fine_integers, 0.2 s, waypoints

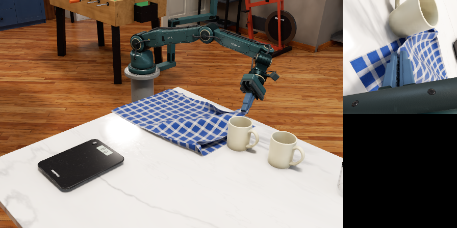R 671 -86 988, 25 -76 -60, -16 -64 75, 2. Camera 1326 -1128 1613, -62 63 -48, 70 71 2
67126,-8630,98839,22332,-508,3692,241

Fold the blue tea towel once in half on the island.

67361,-8677,97843,24083,-356,4039,100
